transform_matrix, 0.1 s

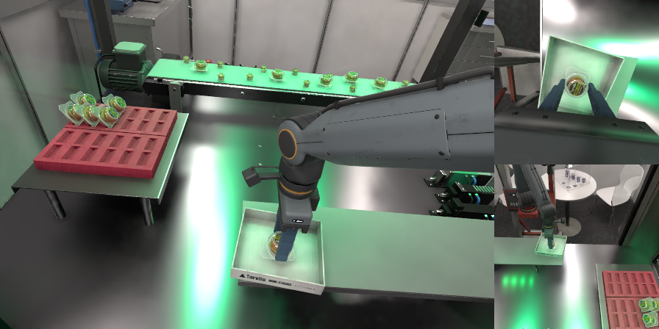R 500 235 876, 1 0 -100, 100 0 1, 57. Camera 119 346 1398, 77 -4 -63, 2 -100 9
matrix: 0.001 1.000 0.006 0.500 1.000 -0.001 -0.004 0.235 -0.004 0.006 -1.000 0.876; gripper: 0.057

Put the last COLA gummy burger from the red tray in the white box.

matrix: 0.001 1.000 0.007 0.500 1.000 -0.001 -0.003 0.235 -0.003 0.007 -1.000 0.876; gripper: 0.086
